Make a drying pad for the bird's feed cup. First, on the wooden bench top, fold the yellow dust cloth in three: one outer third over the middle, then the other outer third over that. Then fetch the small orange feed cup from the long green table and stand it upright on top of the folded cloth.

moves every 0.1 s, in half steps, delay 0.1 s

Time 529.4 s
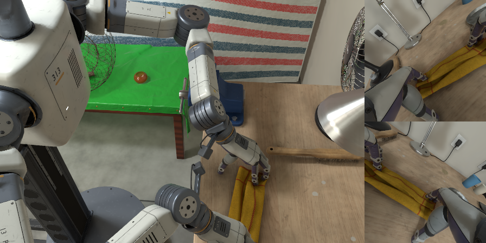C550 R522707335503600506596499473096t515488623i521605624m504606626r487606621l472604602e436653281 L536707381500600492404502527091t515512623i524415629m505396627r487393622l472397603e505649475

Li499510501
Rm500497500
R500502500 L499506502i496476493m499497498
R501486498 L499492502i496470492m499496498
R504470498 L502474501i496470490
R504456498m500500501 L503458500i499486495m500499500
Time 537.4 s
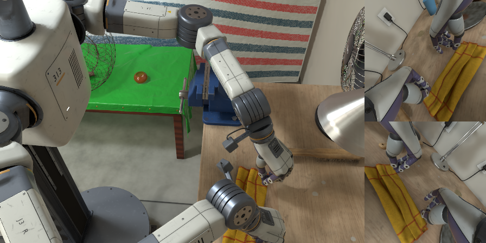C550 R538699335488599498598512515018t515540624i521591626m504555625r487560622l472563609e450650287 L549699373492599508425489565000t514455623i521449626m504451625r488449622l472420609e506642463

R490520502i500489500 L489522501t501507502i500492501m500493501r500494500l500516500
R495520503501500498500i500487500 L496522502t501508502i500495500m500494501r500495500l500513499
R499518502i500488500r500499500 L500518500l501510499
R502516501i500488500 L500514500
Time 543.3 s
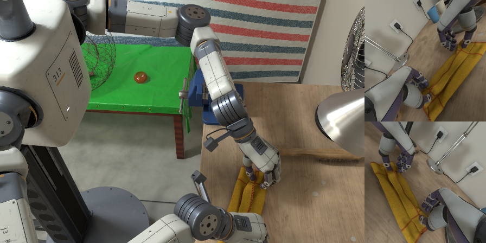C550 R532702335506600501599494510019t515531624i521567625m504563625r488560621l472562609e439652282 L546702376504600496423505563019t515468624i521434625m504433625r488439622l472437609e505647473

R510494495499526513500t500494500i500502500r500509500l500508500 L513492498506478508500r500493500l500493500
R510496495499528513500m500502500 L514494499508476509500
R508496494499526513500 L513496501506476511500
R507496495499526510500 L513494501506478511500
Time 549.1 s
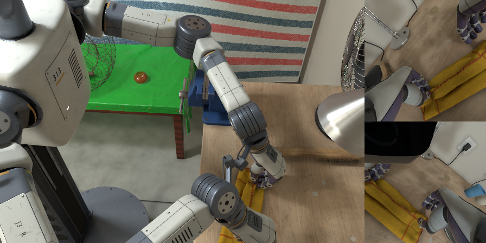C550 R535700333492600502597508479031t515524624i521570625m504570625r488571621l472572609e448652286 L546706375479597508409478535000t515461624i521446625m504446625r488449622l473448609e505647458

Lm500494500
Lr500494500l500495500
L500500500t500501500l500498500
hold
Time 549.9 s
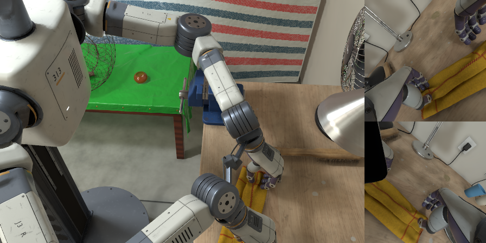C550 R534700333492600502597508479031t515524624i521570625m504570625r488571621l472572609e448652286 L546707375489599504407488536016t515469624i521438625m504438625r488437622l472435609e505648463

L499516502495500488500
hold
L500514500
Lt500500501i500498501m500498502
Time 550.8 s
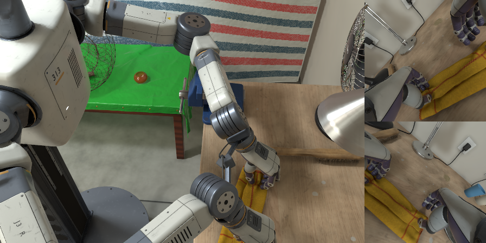C550 R534700333492600502597508479031t515524624i521570625m504570625r488571621l472572609e448652286 L546707375497600501407497536018t515470624i521436625m504437625r488434622l472432609e505649465

L502512501t501515500i500484500m501483501
Lt501512500i500487500m500487501r500497500
Lt500508500i500490500m500490501
Lt500498500i500492500m500492500r500501500l500501500
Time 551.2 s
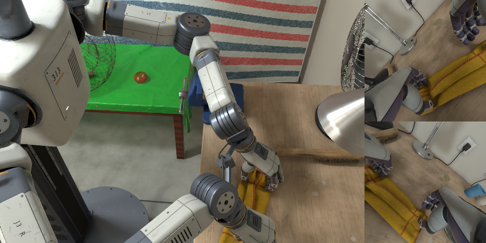C550 R534700333492600502597508479031t515524624i521570625m504570625r488571621l472572609e448652286 L546707375497600501407497536046t516484624i521423625m504423625r487426622l472424609e505649465

Lt500487499i500503500m500501500r500502500l500503500
Lt501479497i500510500m500506500
Lt501477495i500514499m500508500
Lm500506500r500501500
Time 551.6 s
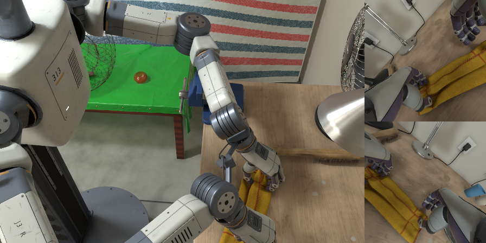C550 R534700333492600502597508479031t515524624i521570625m504570625r488571621l472572609e448652286 L547707375498600501407498536023t516465622i521428624m504426624r488428622l472427609e505649465

Lt500494499m500504500r500504500l500503500
Lt499503502i500502501r500505500l500504500
L499510502t499507503i500500501m500502501r500505500l500504500
Lt499507502i500499501l500504500
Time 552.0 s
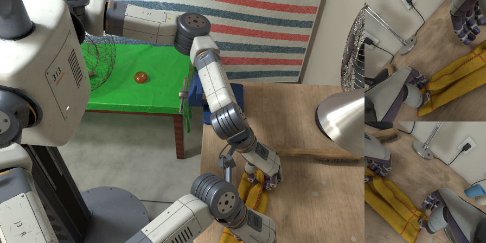C550 R534700333492600502597508479031t515524624i521570625m504570625r488571621l472572609e448652286 L546707375497600501407497536015t516463622i521434624m504431624r488433622l472431609e505649465

Lr500503500
Lt500503501
Lt500503501i500498501
Lt500503501
Ll501501500
L499512502
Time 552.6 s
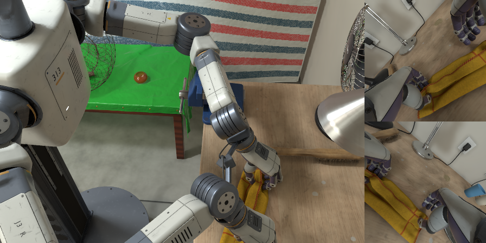C550 R534700333492600502597508479031t515524624i521570625m504570625r488571621l472572609e448652286 L546707375497600501407497536022t515469624i521434625m504431624r488436622l473434609e505649465

hold
L500498500502500501500t500501501
L499492502
L499482502500500503500r500501500
L500472500m500501501l500501500
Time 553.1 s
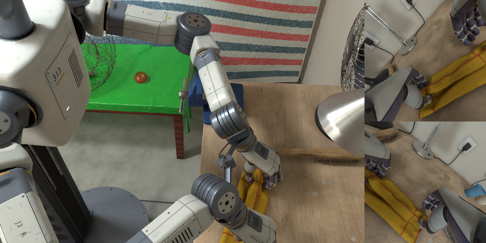C550 R535700333492600502597508479031t515524624i521570625m504570625r488571621l472572609e448652286 L546706376497600501407497536024t515470625i521432625m504431625r488436622l473434609e505649465

L504466498t500499500r500501500
L506468500t500509500i500495500m500495500r500491500l500491500
L506474500r500491500
L504484498i500496500r500491500l500492500
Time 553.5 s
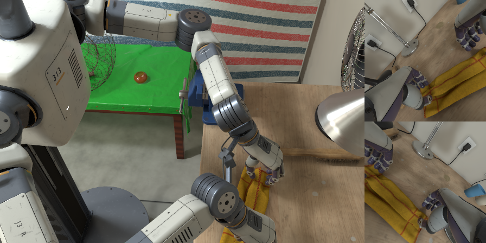C550 R535700333492600502597508479031t515524624i521570625m504570625r488571621l472572609e448652286 L547699375496600501407496536033t515477625i521428625m504428625r488430622l473428610e506646465

Lr500496500
hold
hold
L505504507500500497500t500496500i500502500m500502500r500503500l500501500
L509508514501500496500t500493500i500505500m500505500r500505500l500504500
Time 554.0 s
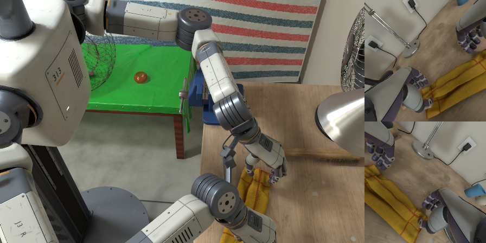C550 R535700333492600502597508479031t515524624i521570625m504570625r488571621l472572609e448652286 L547698375496600501407496536037t515479625i521427625m504427625r487426622l473425610e506645465

L509510514i500505500r500505500
L505510507t500494500i500505500m500505500r500506500l500504500
L502510501t500495500i500505500m500505500r500505500l500505500
L500510500t500495500i500505500m500505500r500506500l500505500
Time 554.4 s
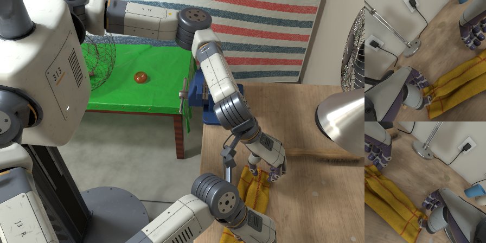C550 R535700333492600502597508479031t515524624i521570625m504570625r488571621l472572609e448652286 L549700377498600501407498536023t515471625i521433625m504433625r488433622l472430610e506646467

L500510500t500495500i500505500m500505500r500506500l500505500
L500508500t500495500i500505500m500505500r500506500l500506500
L500506500t500495500i500505500m500505500r500506500l500506500
Li500505500m500505500l500506500
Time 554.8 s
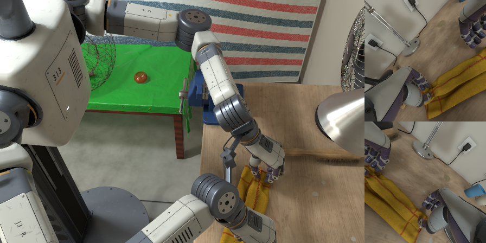C550 R535700333492600502597508479031t515524624i521570625m504570625r488571621l472572609e448652286 L549702377498600501407498536010t515465625i521440626m504439625r487441622l472437610e505647466

Lt500497499i500502500m499500500
Lt501491497i500505498m500502499
Lt499500500i500501500m500502500
L500504500t500502500
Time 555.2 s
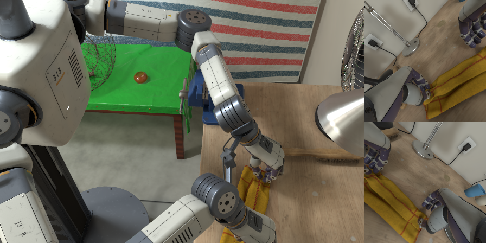C550 R535700333492600502597508479031t515524624i521570625m504570625r488571621l472572609e448652286 L549702377498600501407498536000t515458623i521445625m504443625r488444622l472442610e505647466

L500514500498500499500t500504501
L498522499
L500524500
L500522500
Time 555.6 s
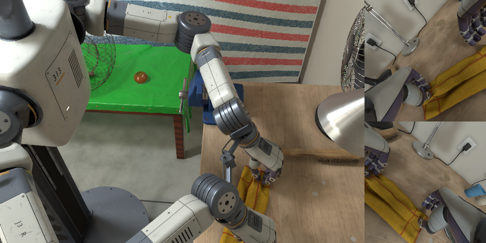C550 R535700333492600502597508479031t515524624i521570625m504570625r488571621l472572609e448652286 L549706377499600501407498536003t515462624i521444626m504444625r488444622l472442610e505649466

L500518500
L500512500
hold
L500510500t500501501
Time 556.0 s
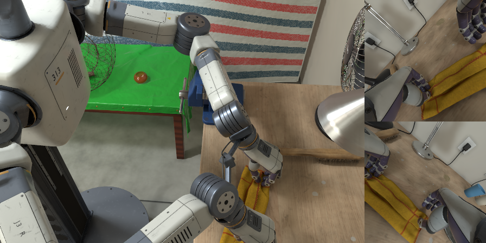C550 R534700333492600502597508479031t515524624i521570625m504570625r488571621l472572609e448652286 L549707377499600500407499536003t515461624i521444626m504444625r488444622l472442610e505650466

hold
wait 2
L497510503t500508500i500495500m499494500r500494500l500494500
L482510508t501522500i500483500m499480500r500485500l500487500
L467508514t501539499i500472500m500474500r500472500l501478501
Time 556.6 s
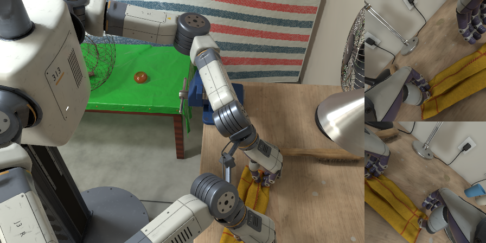C550 R534700333492600502597508479031t515524624i521570625m504570625r488571621l472572609e448652286 L548707377499600501407499536007t515462624i521441626m504440625r487440622l472438610e505650467

L462506517t501553495i500463499m500468500r500467500l500468497
L467506514t501551491i500456495m501467500r500468500l500470492
L482508508t502519497i500464492m501465496r500479499l500481492
Lt501498502i500487496m501472495r500489499l500490495
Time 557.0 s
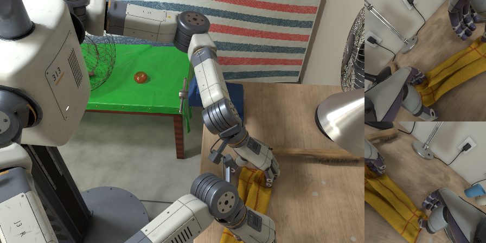C550 R534700333492600502597508479031t515524624i521570625m504570625r488571621l472572609e448652286 L541707380499600500407499536096t516521619i521392623m504400626r487400623l472403606e504651471

Lt498491503i500505502m501483495
Lt498494502i500509504m500494498
Li500507503m499510503
Lm499514505
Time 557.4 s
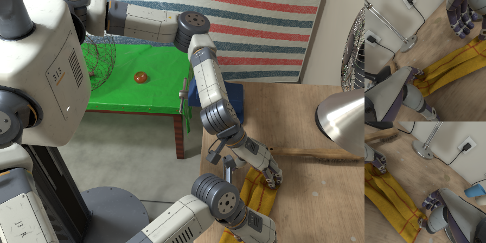C550 R535700333492600502597508479031t515524624i521570625m504570625r488571621l472572609e448652286 L541708380499600501407499536096t515514622i521390623m505378620r487393622l472396602e504652471

Li500504501m500512503
Lm500508502
Li501501501m500507502
Lm500507502
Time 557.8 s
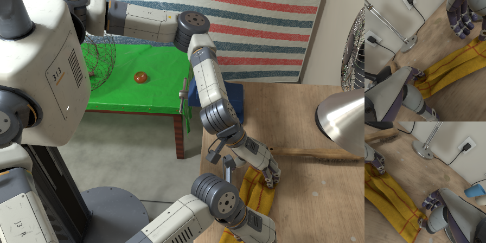C550 R535700333492600502597508479031t515524624i521570625m504570625r488571621l472572609e448652286 L541707380499600500407499536096t515512623i521395624m504390624r487393622l472395602e504651471

Li500499500m500507502
Lm500507502
hold
Lm500506501
Rt500505500i500495500m500495500r500495500l500495500 L499500502
L499488502
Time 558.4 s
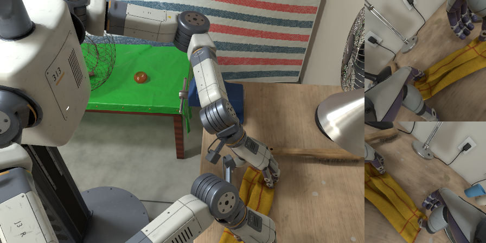C550 R534700333492600502597508479030t515524624i521570625m504570625r488570621l472572609e448652286 L541707380500600500407500536096t515512623i521394624m504394625r487393622l472395602e504651471

Rt500505500i500494500m500494500r500495500l501495500 L500476500
Rt500504500i500494500m500494500r500495500l501495500 L500468500m500499500
Rt500503500i500494500m500494500r500495500l500495500 L500466500m500496499
Rt500503500i500494500m500494500r500495500l500495500 L500466500
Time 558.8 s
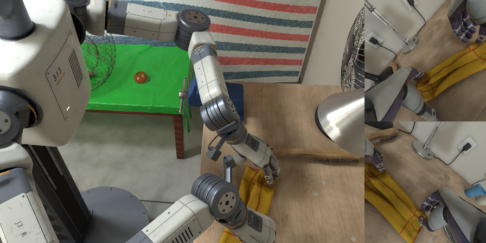C550 R535700333492600502597508479016t515531624i521562626m504562626r488563621l473564609e448652286 L541702380499600501407499536096t515512623i521394624m504397626r487393622l472395602e505649471

Rt500504500i500495500m500495500r500495500l500495500 L500476500
Rt500504500r500496500 L500488500m500499500
Rt500504500r500497500
Rt500501499i500498499m500499499
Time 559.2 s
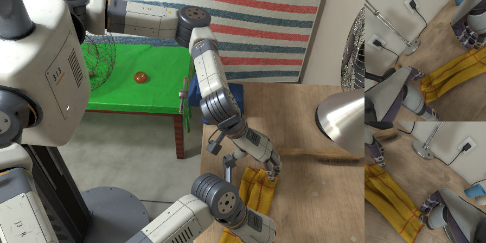C550 R535700333492600502597508479007t515534624i521556626m504556626r488558622l472559609e448652286 L541698380499600501407498536096t515512623i521394624m504394625r487393622l472395602e505648471

Rt500507498i500496498m500498499
Rt500495500i500507500m500507500r500507500l500507500 L503500500t500490501i500504501m500505500r500505500l500504502
R500498500t500482501i500521501m500518500r500516500l499515500 L514502496
Rt500469501i500527501m500530500r500529500l500524501 L521502491498500499500t500491501i500507501m500505500r500504500
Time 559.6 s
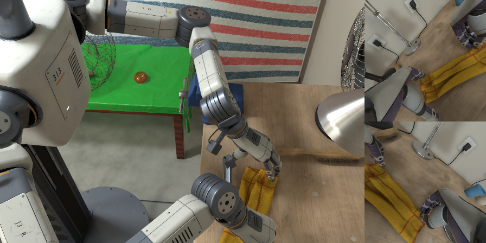C550 R535700333492600502597508479003t515538623i521555624m504556625r487558622l472560609e448652286 L541698380499600501407498536096t515510623i521396625m504395625r487395622l472397603e505647471

Rt500464500i500535500m500532500r500535500l498531497 L518502492t500493500i500506500m500505500r500504500
Rt500467498i500530499m500533500r500527501l498528493 Lt500493500i500505500m500505500r500504500
Rr500517499l501516494 Lt499494500i500504500m500505500r500504500
Ri500509499r500510499l502509495 Lt499493500i500505500m500505500r500504500l500496498
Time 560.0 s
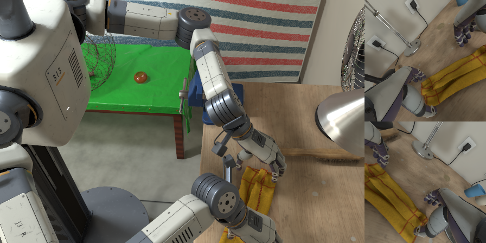C550 R535700333492600502597508479084t515497624i521596626m504596626r487597623l470596607e448652286 L544699379499600500407499536079t516498624i521404625m504402625r487401622l472399604e505648470

Ri500504499 Lt500492500m500505500r500505500
Li500504500m500505500r500504500
Lt500495500i500505500m500505500r500505500
Lt500496500i500505500m500505500r500505500
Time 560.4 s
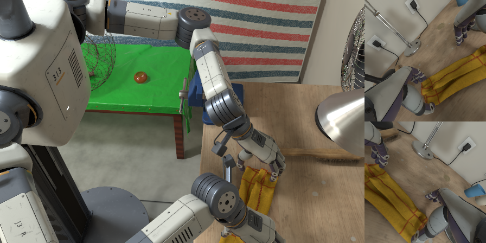C550 R535700333492600502597508479096t515487623i521603625m504606625r487606622l473602604e448652286 L544699379499600500407499536064t515489624i521410625m504409625r488407622l472395602e505648470

L507500498i500505500m500505500r500505500
L514502496t500497500i500505500m500505500r500505500
L521502491i500505500m500505500r500505500
L523500491t500498500i500505500m500505500r500505500
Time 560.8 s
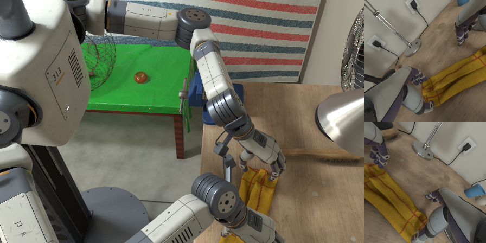C550 R535700333492600502597508479096t515487623i521603625m504606625r487606622l473602604e448652286 L546699378499600500407499536053t515485624i521417625m504416625r488414622l472395602e505648468

L521500491t500502500i500505500m500505500r500505500e502490486
L519500493t500503500i500505500m500505500r500505500
L512500495i500505500m500505500r500505500
Li500505500m500505500r500505500
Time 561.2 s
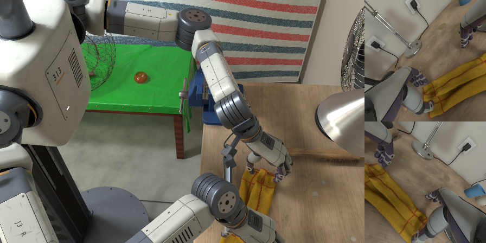C550 R535700333492600502597508479096t515487623i521603625m504606625r487606622l473602604e448652286 L550699377499600500407499536049t515486624i521423625m504421625r488419622l472395602e505646466

Li500505500m500505500r500505500
Li500505500m500505500r500505500
Li500505500m500505500r500505500
Li500505500m500505500r500505500
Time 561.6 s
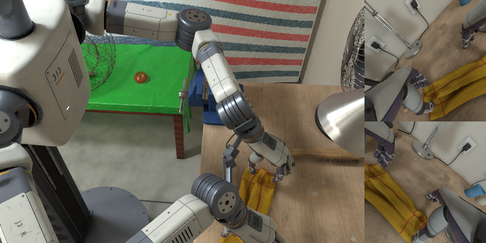C550 R535700333492600502597508479096t515487623i521603625m504606625r487606622l473602603e448652286 L551699376499600500407499536043t515487624i521430625m504429625r488427622l472395602e505646466

Li500505500m500505500r500505500
Li500505500m500505500r500505500
Li500505500m500505500r500505500
Li500506500m500505500r500505500
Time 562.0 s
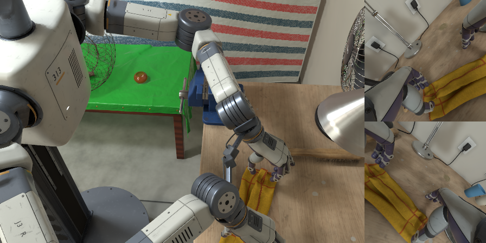C550 R535700333492600502597508479096t515487623i521603625m504606625r487606622l473602603e448652286 L551699376499600500407499536036t515487624i521436626m504435625r488433622l472395602e505646466

Li500506500m500505500r500505500
Li500505500m500505500r500505500
Lt500498500i500502500m500502500r500506500
Lt500491500i500503499r500505500
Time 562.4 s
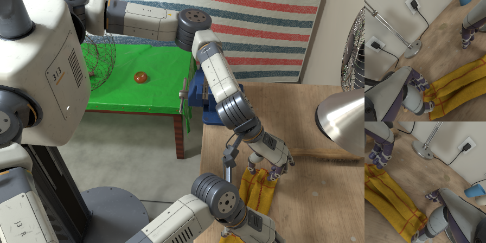C550 R535700333492600502597508479096t515487623i521604625m504606625r487606622l473602603e448652286 L551699376499600500407499536030t515487624i521442626m504441625r488439622l472395602e505646466

Lt500493500i500501500m500502500l500504502
Lt500494500
Lt500495500
Lt500495500
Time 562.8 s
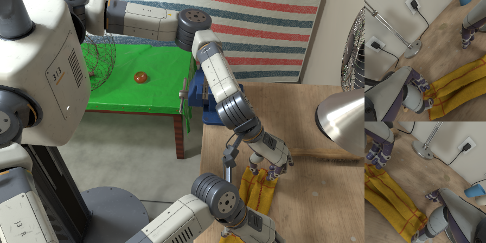C550 R535700333492600502597508479096t515487623i521604625m504606625r487606622l473603603e448652286 L551699376499600500407499536021t515480624i521444626m504443625r488444622l472399604e505646466

Lt500495500
Lt500495500
Lt500495500l500496498
Lt500496500
